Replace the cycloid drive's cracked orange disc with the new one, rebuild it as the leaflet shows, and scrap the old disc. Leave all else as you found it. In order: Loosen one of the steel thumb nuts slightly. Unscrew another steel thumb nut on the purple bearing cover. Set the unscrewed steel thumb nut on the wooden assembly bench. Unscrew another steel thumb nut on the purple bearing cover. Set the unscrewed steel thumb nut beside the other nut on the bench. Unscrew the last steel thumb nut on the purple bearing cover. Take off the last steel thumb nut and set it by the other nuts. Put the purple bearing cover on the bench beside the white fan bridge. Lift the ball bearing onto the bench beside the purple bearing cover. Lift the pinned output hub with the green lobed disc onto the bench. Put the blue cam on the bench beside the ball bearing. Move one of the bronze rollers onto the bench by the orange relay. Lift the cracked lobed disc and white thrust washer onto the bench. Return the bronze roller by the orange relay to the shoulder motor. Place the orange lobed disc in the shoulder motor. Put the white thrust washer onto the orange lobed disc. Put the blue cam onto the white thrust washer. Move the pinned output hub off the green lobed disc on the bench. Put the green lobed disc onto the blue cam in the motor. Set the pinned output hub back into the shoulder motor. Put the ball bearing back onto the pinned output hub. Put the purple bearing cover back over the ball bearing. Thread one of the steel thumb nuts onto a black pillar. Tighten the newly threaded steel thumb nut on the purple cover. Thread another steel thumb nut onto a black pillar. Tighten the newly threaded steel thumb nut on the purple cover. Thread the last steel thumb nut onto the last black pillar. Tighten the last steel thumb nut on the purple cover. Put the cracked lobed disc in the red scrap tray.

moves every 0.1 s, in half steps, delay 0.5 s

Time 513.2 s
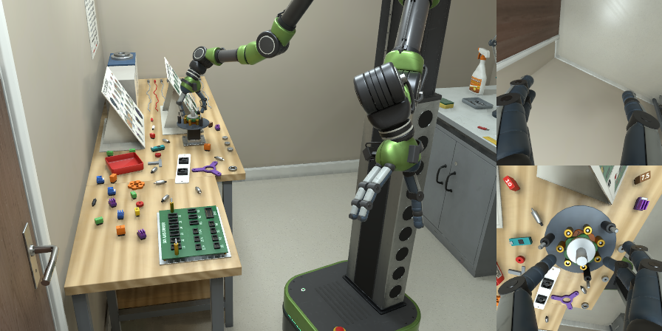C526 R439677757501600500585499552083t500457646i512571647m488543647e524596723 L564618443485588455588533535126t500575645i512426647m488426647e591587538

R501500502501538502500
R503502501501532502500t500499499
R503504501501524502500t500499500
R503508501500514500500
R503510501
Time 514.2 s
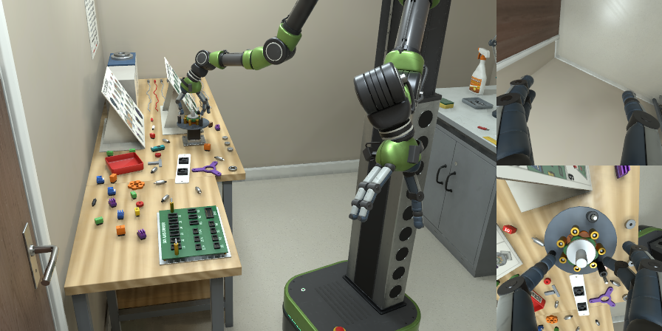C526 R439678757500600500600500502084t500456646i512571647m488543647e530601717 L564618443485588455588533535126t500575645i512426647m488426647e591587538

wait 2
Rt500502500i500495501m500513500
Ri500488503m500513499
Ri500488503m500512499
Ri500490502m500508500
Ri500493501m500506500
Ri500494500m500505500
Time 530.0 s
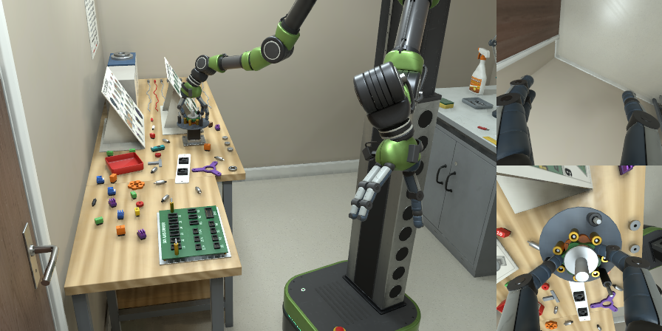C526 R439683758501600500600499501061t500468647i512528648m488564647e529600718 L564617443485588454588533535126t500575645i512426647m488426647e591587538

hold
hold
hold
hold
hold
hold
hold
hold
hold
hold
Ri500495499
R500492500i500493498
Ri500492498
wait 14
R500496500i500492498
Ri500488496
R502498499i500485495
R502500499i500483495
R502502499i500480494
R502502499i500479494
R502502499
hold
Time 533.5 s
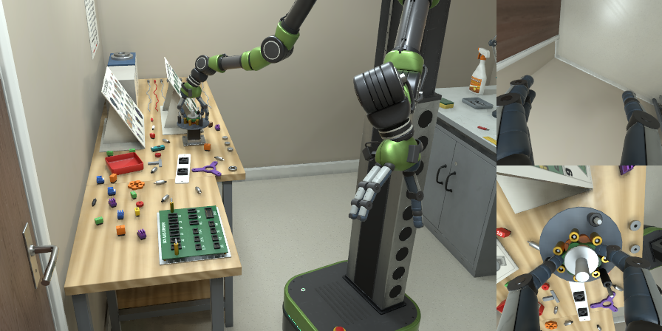C526 R439683758501600500600499502061t500469647i512529648m488564647e528600718 L564617443485588454588533535126t500575645i512426647m488426647e591587538

hold
Rt500489500i500517500
Rt500483499
Rt500479498i500518500
Rt500493499i500511499
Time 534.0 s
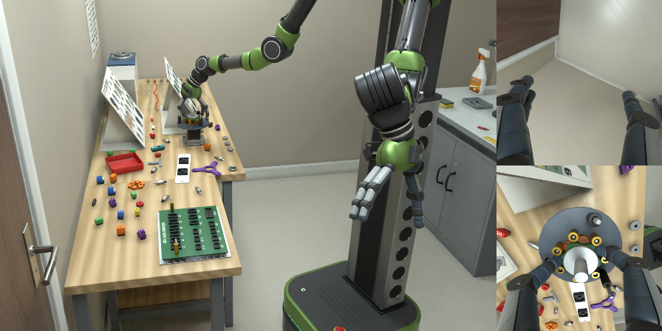C526 R440684758500600500600500501061t500468646i512527647m488564647e528600718 L564618443485588455588533535126t500575645i512426647m488426647e591587538

Rt500501500i500500499
Rt500506501i500495500
Rt500504500
Rt500502500i500496501
Rt500501500i500498500
Rt500501500
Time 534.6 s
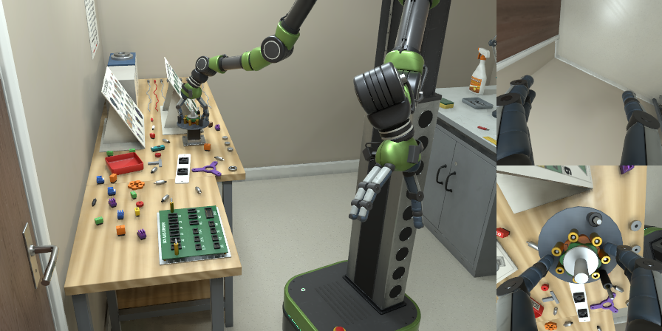C526 R439684758500600500600500501086t500452645i512545647m488564647e528600718 L564617443485588455588533535126t500575645i512426647m488426647e590587538

Rt500502500i500499500
hold
Rt500502500
Rt500502500
hold
Rt500502500
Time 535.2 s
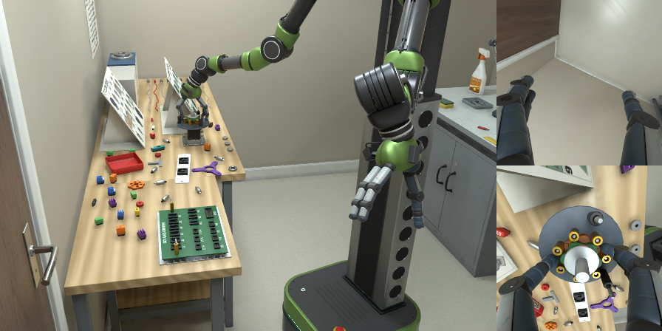C526 R439684757500600500600500502076t500458646i512539647m488564647e528600718 L564617443485588455588533535126t500575645i512426647m488426647e591587538

R502496499
Rt500502500
hold
hold
Rt500501500
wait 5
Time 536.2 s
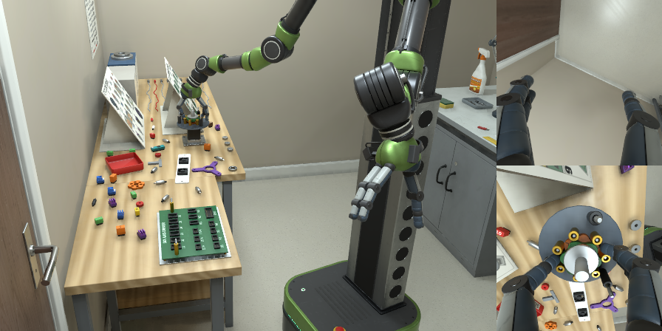C526 R439684757500600500600500502072t500462646i512539647m488564647e528600718 L564618443485588455588533535126t500575645i512426647m488426647e591587538

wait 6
R503500501
hold
hold
Rt500503500i500490500
Rt500506499
Rt500507499
Rt500503499
hold
Rt500502500
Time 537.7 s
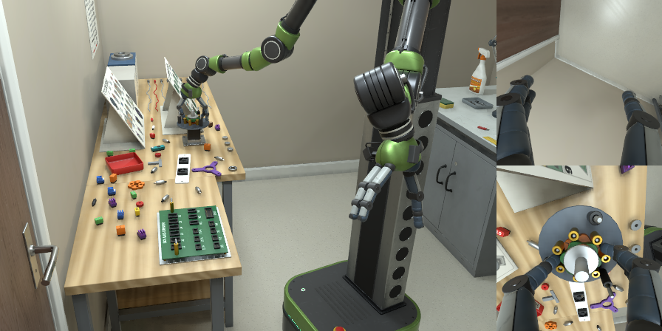C526 R439684757500600500600500502072t500463646i512539647m488564647e528600718 L564618443485588455588533535126t500575645i512426647m488426647e591587538

Rt500503500i500495499
hold
Rt500502500
hold
Rt500503500
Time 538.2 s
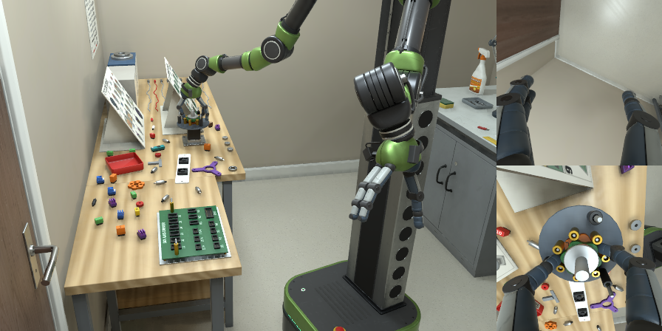C526 R439684757500600500600500502068t500464645i512534647m488564647e528600718 L564618443485588455588533535126t500575645i512426647m488426647e591587538

hold
hold
hold
Rt500503500
hold
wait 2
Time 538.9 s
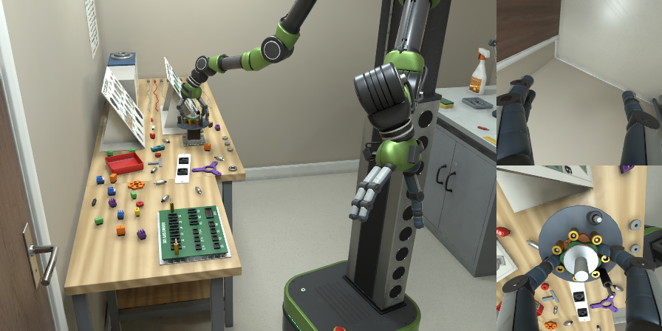C526 R439684757500600500600500502068t500463646i512534647m488564647e528600718 L564618443485588455588533535126t500575645i512426647m488426647e591587538

hold
hold
hold
hold
hold
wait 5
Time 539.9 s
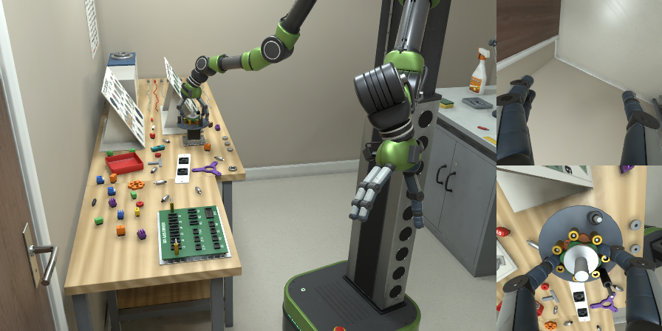C526 R439684757500600500600500502068t500464646i512534647m488564647e528600718 L564618443485588455588533535126t500575645i512426647m488426647e591587538

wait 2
R500496500
hold
Ri500494499
R503496501t500504499i500495500
Rt500503499
hold
Rt500502500i500495499
hold
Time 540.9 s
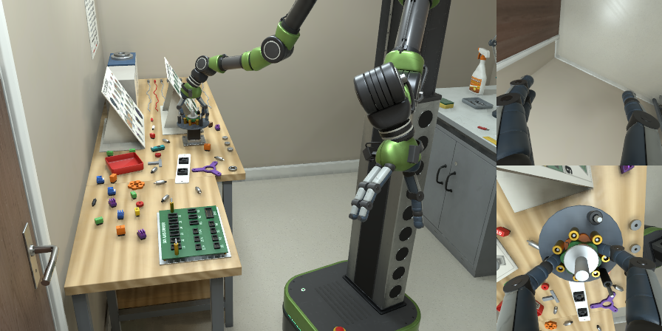C526 R439684757501600500600499502068t500464646i512534647m488564647e528600718 L564618443485588455588533535126t500575645i512426647m488426647e591587538

Ri500493499
Ri500495499
hold
hold
Ri500496500
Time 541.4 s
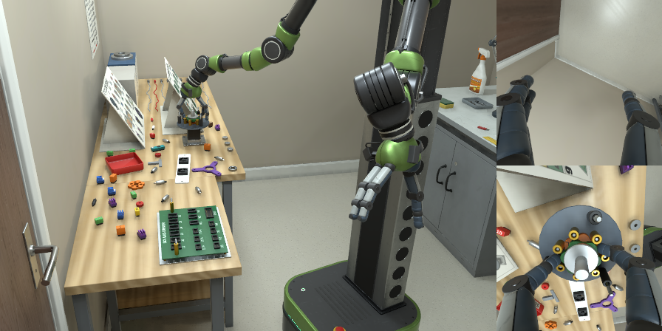C526 R439683757500600500600500502068t500464646i512534647m488564647e529600718 L564618443485588455588533535126t500575645i512426647m488426647e591587538

hold
Ri500493499
Ri500489498
R501496502i500485497
R501494502i500487497
R500492500i500494499
Ri500496500
R500496500i500500501
Ri500501501
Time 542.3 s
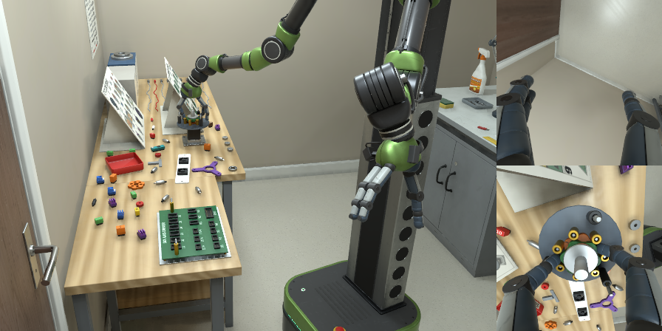C526 R439683757501600500600499502068t500463646i512533647m488564647e529600718 L564618443485588455588533535126t500575645i512426647m488426647e591587538

hold
hold
Ri500499500
hold
hold
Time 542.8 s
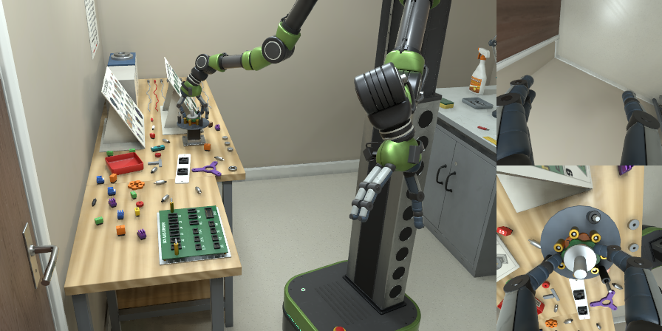C526 R439682757500600500600500502064t500466646i512529647m488564647e529600718 L564618443485588455588533535126t500575645i512426647m488426647e591587538

hold
hold
hold
hold
hold
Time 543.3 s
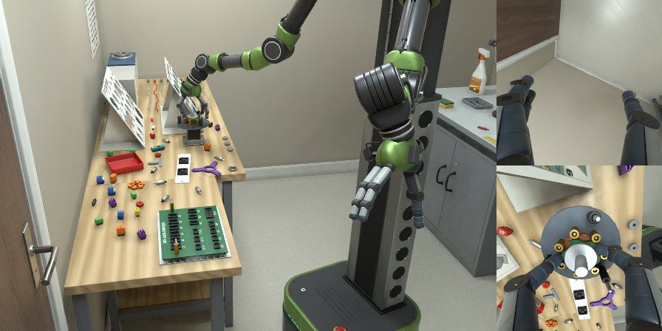C526 R439682757500600500600500502065t500466646i512531647m488564647e529600718 L564618443485588455588533535126t500575645i512426647m488426647e591587538

hold
hold
hold
hold
hold
hold
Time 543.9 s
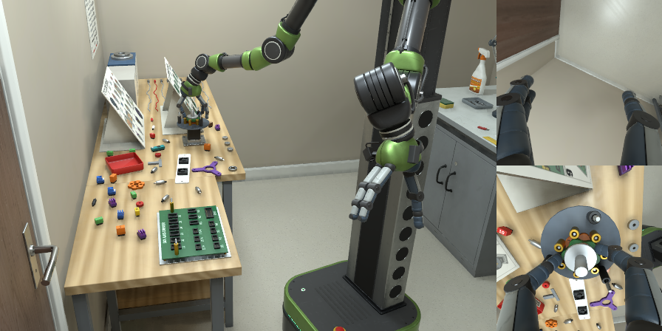C526 R439682757501600500600499502065t500466646i512531647m488564647e529600718 L564618443485588455588533535126t500575645i512426647m488426647e591587538

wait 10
Rt500494500i500510500
hold
hold
hold
Rt500498500
Rt500497500
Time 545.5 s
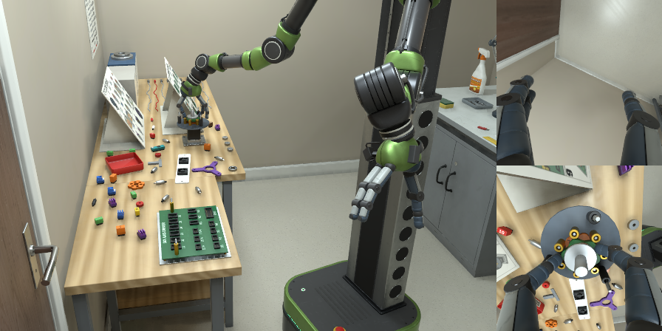C526 R439682757501600500600499502065t500466646i512531647m488564647e529600718 L564618443485588455588533535126t500575645i512426647m488426647e591587538

Rt500497500
hold
Rt500498499
Rt500500499
hold
Rt500502500
Rt500503501
Rt500503502
R503496501
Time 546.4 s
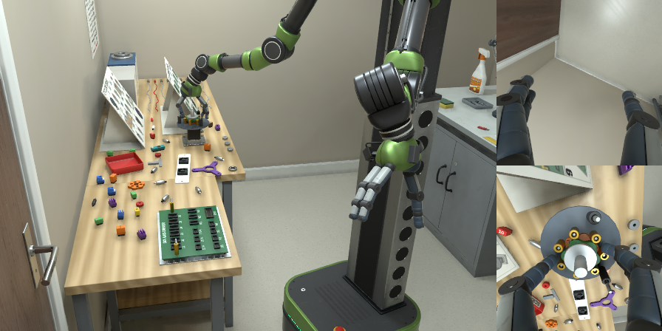C526 R439682757500600500600500502077t500458645i512540647m488564647e529600718 L564618443485588455588533535126t500575645i512426647m488426647e591587538

R503492501t500499500
R503484501
R503478501
R503470501
R503466501
R503464501
R502468499
R502474499
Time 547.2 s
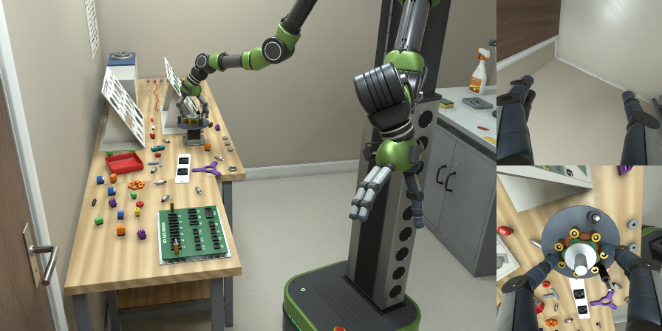C526 R439681757500600500600500502075t500461646i512540647m488564647e529600718 L564618443485588455588533535126t500575645i512426647m488426647e591587538

R501480502
R501488502
hold
hold
hold
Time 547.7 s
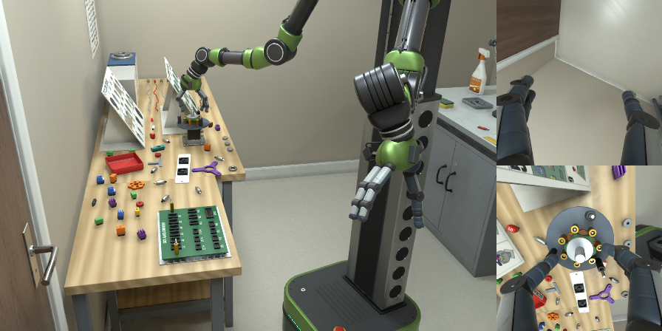C526 R439674757500600500600500502075t500460646i512540647m488564647e531602717 L564618443485588455588533535126t500575645i512426647m488426647e591587538

R501496502500496500500t500498500m500492500
R501496502498488501500m500488500
R501496502499478503500m500488500
R501496502501468502500m500488500
R503496501500456500500m500488500
R503496501500448500500t500502500i500499500m500499500
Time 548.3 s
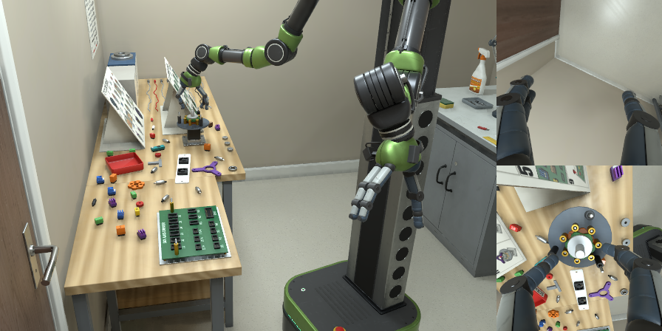C526 R439671757500600500600500502075t500460646i512540647m488564647e532602716 L564618443485588455588533535126t500575645i512426647m488426647e591587538

R503496501500440500500t500506499i500496499m500499500
R503494501500436500500t500500499i500500499m500499500
R503494501498434501500t500498500i500502500m500494500
R503494501497434499500
R503494501497434499500
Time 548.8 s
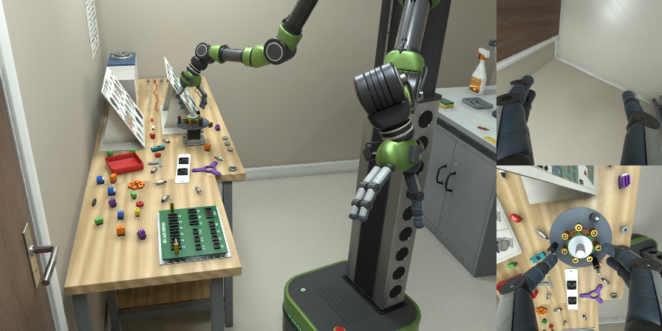C526 R439671757500600500598500520068t500458646i512540647m488547647e530601718 L564618443485588455588533535126t500575645i512426647m488426647e591587538

R503494501500434500500t500499500
R503494501500434500500
R502494499502434499500
R503494498502434499500
R503494498503434498500
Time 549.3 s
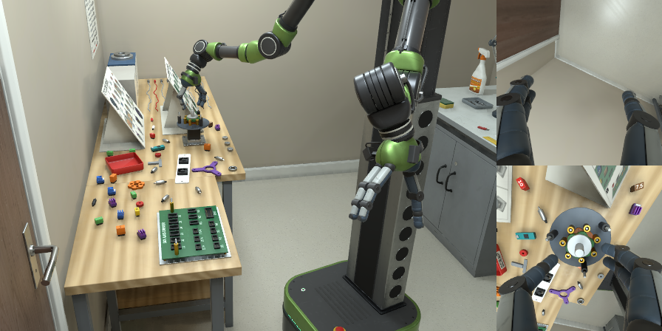C526 R440670757500600500577500564066t500459645i512540646m488542647e525597723 L564618443485588455588533535126t500575645i512426647m488426647e591587538

R506496498503434498500
R505496497506434498500
R506496498507434500500
R506494498507434500500
R508494497507434500500
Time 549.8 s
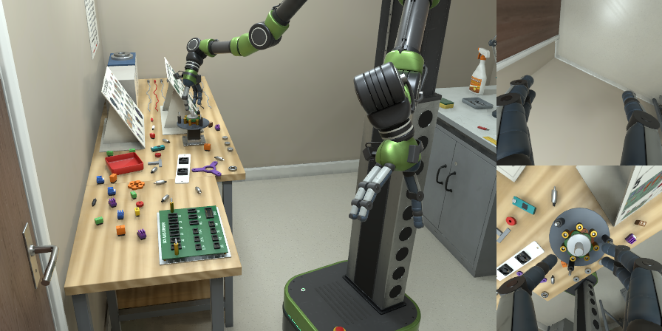C526 R440669757500600501535499594066t500458645i512541647m488541647e516589729 L564617443485588455588533535126t500575645i512426647m488426647e591587538

R508496497508434502500
R508498497507434503500
R506498498507434503500
R508498497505434504500
R508498497504434502500
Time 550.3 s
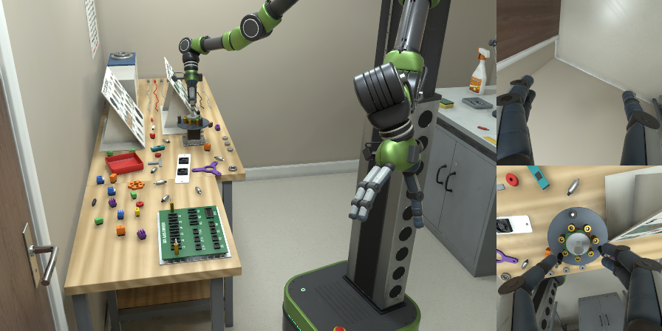C526 R440669757499600505484495599066t500458645i512541647m488541647e508581731 L564617443485588454588533535126t500575645i512426647m488426647e591587538

R508500497502434503500
R506500498501434502500
R504502499501434502500
R503500501502434499500
R502500499501434497500
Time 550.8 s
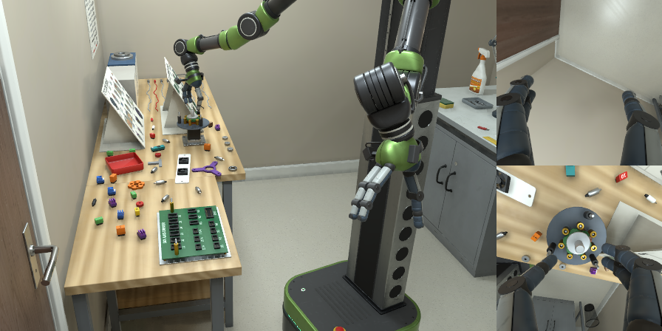C526 R441669756493599509437489577066t500458645i512541647m488541647e506581728 L564617443485588454588533535126t500575645i512426647m488426647e591587538

R500500500501434497500
R500500500499434496500
R499500503501434494500
R498500501503434493500
R498502501503434493500
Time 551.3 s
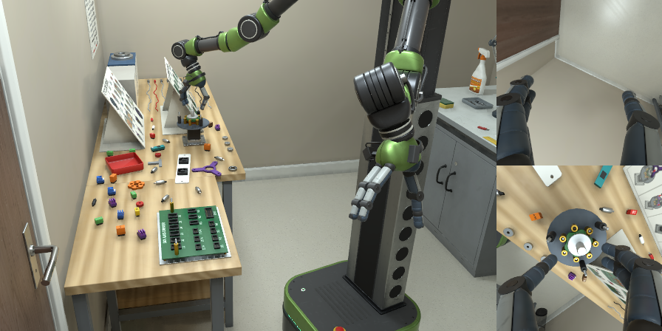C526 R442669756488599504407487536066t500458645i512541647m488541647e506582725 L564618443485588455588533535126t500575645i512426647m488426647e591587538

R498502501503434493500
R498502501504436492500
R498502501504436492500
R498502501505434494500
R500504500505434494500
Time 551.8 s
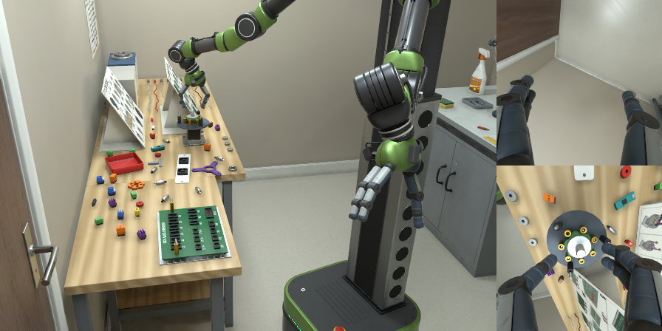C526 R441670756491600499402491485066t500458645i512541647m488541647e503580723 L564617443485588455588533535126t500575645i512426647m488426647e591587538

R500504500507434495500
R500502500505436497500
R500502500504440499500
R502502499503448501500
R503502501503456501500
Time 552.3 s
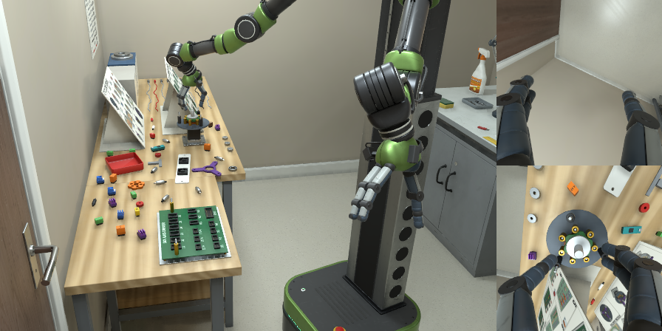C526 R440670756498600498421497438066t500458645i512541647m488541647e503582719 L564618443485588455588533535126t500575645i512426647m488426647e591587538

R503502501500468500500
R503502501500478500500
R503508501
R503516501
R503522501
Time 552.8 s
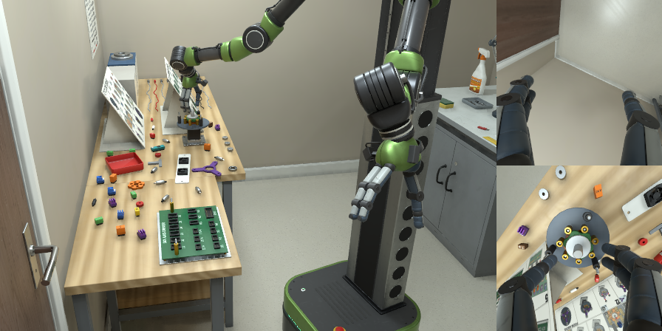C526 R440671756501600501459501409066t500458645i512541647m488541647e511590714 L564618443485588455588533535126t500575645i512426647m488426647e591587538

R503522501
R501520502
R501518502
R501514502
R503512501
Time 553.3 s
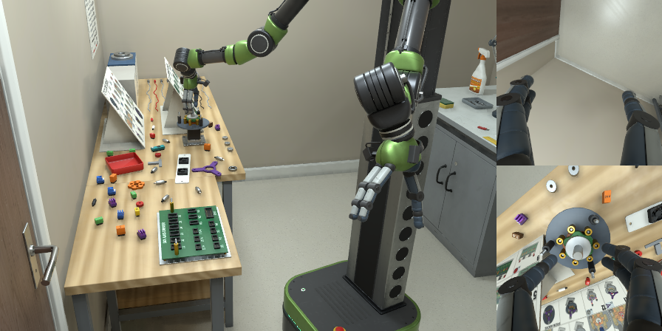C526 R440673756501600501475502403066t500458645i512541647m488541647e514593713 L564618443485588455588533535126t500575645i512426647m488426647e591587538

R503508501
R503506501
hold
hold
R501498502
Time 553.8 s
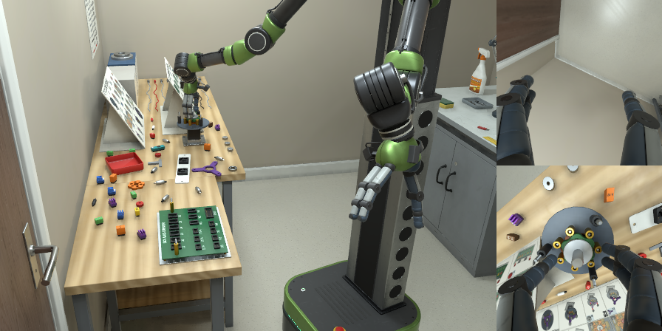C526 R440678756501600501475501403066t500458645i512541647m488541647e512591714 L564618443485588455588533535126t500575645i512426647m488426647e591587538

hold
hold
hold
hold
hold
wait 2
